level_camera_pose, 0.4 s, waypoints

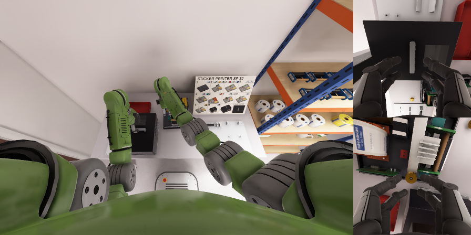R -74 712 464, 0 100 0, 25 0 -97, 37, tips 19 -28 146, 18 25 146, -18 19 146, -18 -18 146. L -252 645 313, 0 100 0, 0 0 100, 46, tips 18 31 147, 18 -31 146, -18 -31 147, -18 31 146. Base. Head 0 60. Camera 827, 0 87 50, 100 0 0
R481678366500600500525500403037t500500500i500500500m500500500r500500500 L437661328500600500500500600046t500500500i500500500m500500500r500500500 B500500500 E500500

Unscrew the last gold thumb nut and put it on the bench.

R481678368500600500479500402031t500504500i500500501m500505500r500495500 L437661328500600500500500600047i500499500m500499500
